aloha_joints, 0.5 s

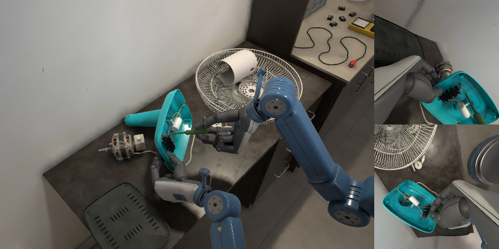R joints 17 0 -15 125 13 -108 168, 698 -70 930, 78 52 -34, -26 -23 -94, 2, tips 23 54 176, 33 72 176, 9 82 177, -14 61 79, -31 60 72. L joints 8 12 -36 106 -37 -54 153, 762 33 816, 81 -55 -18, -48 -82 32, 2, tips 23 -55 175, 33 -79 177, 9 -79 177, -14 -61 79, -31 -59 73. Torso joints 363. Camera 324 402 1636, 45 -48 -75, -72 -69 2
[0.131, 0.201, -0.635, 1.851, -0.653, -0.948, 2.664, 0.02, 0.023, -0.055, 0.175, 0.033, -0.079, 0.177, 0.009, -0.079, 0.177, -0.014, -0.061, 0.079, -0.031, -0.059, 0.073, 0.289, 0.005, -0.258, 2.177, 0.231, -1.880, 2.934, 0.01, 0.023, 0.054, 0.176, 0.033, 0.072, 0.176, 0.009, 0.082, 0.177, -0.014, 0.061, 0.079, -0.031, 0.060, 0.072, 0.363]

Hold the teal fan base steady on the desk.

[0.131, 0.202, -0.635, 1.852, -0.649, -0.946, 2.664, 0.00, 0.024, -0.065, 0.172, 0.032, -0.075, 0.176, 0.008, -0.069, 0.172, -0.014, -0.061, 0.079, -0.032, -0.059, 0.073, 0.283, 0.017, -0.265, 2.186, 0.224, -1.869, 2.920, 0.00, 0.022, 0.067, 0.172, 0.032, 0.071, 0.175, 0.008, 0.071, 0.172, -0.015, 0.062, 0.079, -0.031, 0.060, 0.073, 0.363]
